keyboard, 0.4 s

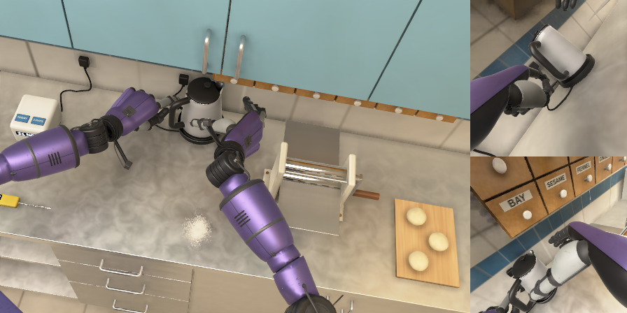R 111 1419 1033, -41 55 73, 87 1 49, 168, tips 26 -19 216, 37 180 219, 7 183 219, -22 184 213, -49 181 180. L -137 1636 1148, 19 86 48, -61 49 -63, 0, tips 57 -137 165, 50 -192 212, 9 -71 112, -17 -66 103, -38 -65 96. Camera 2565, 9 85 52, 99 -11 0

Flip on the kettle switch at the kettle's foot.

L> a1 f19 w1
